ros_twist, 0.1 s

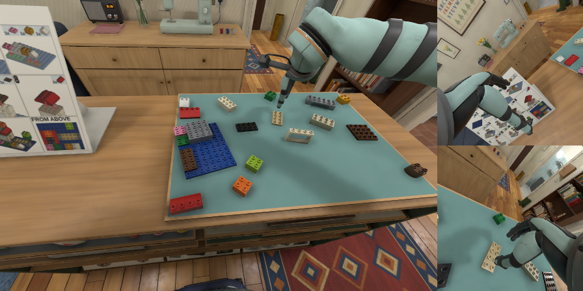R 623 -267 81, -1 1 -100, 83 -56 -1, 46, tips 13 10 105, 17 68 106, 4 69 105. L 503 277 332, 0 0 -100, -100 0 0, 81, tips 13 10 103, 18 -89 104, 3 -90 105. Base. Head -9 32. Camera 252 -13 345, 62 -13 -77, -14 -99 5

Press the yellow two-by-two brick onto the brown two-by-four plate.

right_twist: {linear: {x: 0.046, y: -0.196, z: -0.006}, angular: {x: 0.02, y: 0.01, z: -0.56}}
right_gripper: {position: 0.046}
right_thumb: {thumb_x: 0.000, thumb_y: 0.000, thumb_z: 0.000}
right_index: {index_x: 0.000, index_y: 0.000, index_z: 0.000}
right_middle: {middle_x: 0.000, middle_y: 0.000, middle_z: 0.000}
left_twist: {linear: {x: 0.000, y: -0.004, z: 0.001}, angular: {x: 0.00, y: 0.00, z: 0.00}}
left_gripper: {position: 0.081}
left_thumb: {thumb_x: 0.000, thumb_y: 0.000, thumb_z: 0.000}
left_index: {index_x: 0.000, index_y: 0.000, index_z: 0.000}
left_middle: {middle_x: 0.000, middle_y: 0.000, middle_z: 0.000}
cmd_vel: {linear: {x: 0.000, y: 0.000}, angular: {z: 0.00}}
head: {pan: 0.00, tilt: 0.00}
